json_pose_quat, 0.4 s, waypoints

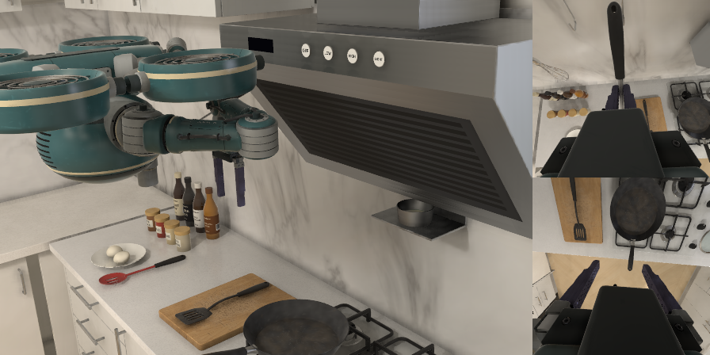R 238 -161 478, 0 0 -100, 0 -100 0, 80. L 492 265 605, 62 0 -78, 0 -100 0, 8. Camera -482 -1370 1000, 53 78 -32, 81 -58 -5
{"right": {"position": [0.238, -0.161, 0.478], "rotation": [0.000, -1.000, 0.000, 0.000], "gripper": 0.080}, "left": {"position": [0.492, 0.265, 0.605], "rotation": [0.002, 0.944, 0.000, 0.329], "gripper": 0.008}}

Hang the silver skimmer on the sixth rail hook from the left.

{"left": {"position": [0.490, 0.255, 0.605], "gripper": 0.000}}
